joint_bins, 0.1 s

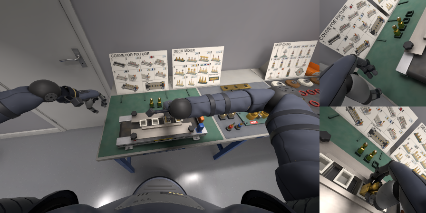R joints 82 31 -96 126 41 -85 90, 451 -40 131, 1 -1 -100, 99 15 1, 20, tips 15 29 124, 23 63 125, 6 64 125, -10 42 56, -22 42 51. L joints 93 82 -98 121 77 -49 19, 476 310 174, 0 -1 -100, -91 42 0, 30, tips 15 -24 124, 24 -69 126, 6 -69 126, -10 -40 66, -21 -39 59. Torso joints 698. Base. Head 0 50. Camera 127 0 602, 64 0 -77, 0 -100 0

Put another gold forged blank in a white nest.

126 128 127 127 125 129 128 13 128 128 128 128 128 128 128 128 128 128 128 128 128 128 128 128 128 128 128 128 128 128 81 128 128 128 128 128 128 128 128 128 128 128 128 128 128 128 128 128 128 128 128 128
